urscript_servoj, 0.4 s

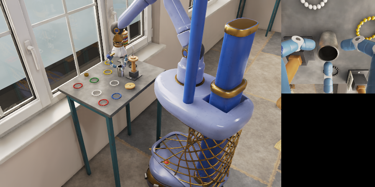R joints 7 35 39 111 -31 45 67, 454 180 859, 0 0 -100, 96 -29 0, 49, tips 0 -33 135, 28 16 135, -28 16 135. Torso joints 499. Base. Camera -609 891 1609, 62 -51 -60, -64 -76 -2
servoj([0.1140, 0.6190, 0.6858, 1.9300, -0.5451, 0.7858, 1.1756])
rq_move(166)
set_thumb([0.000, -0.033, 0.135])
set_index([0.028, 0.016, 0.135])
set_middle([-0.028, 0.016, 0.135])
set_torso([0.499])
set_base([0.000, 0.000, 0.0000])

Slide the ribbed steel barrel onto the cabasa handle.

servoj([0.0962, 0.6423, 0.6615, 1.9362, -0.5670, 0.7544, 1.1920])
set_thumb([0.000, -0.032, 0.135])
set_index([0.029, 0.016, 0.134])
set_middle([-0.028, 0.016, 0.133])
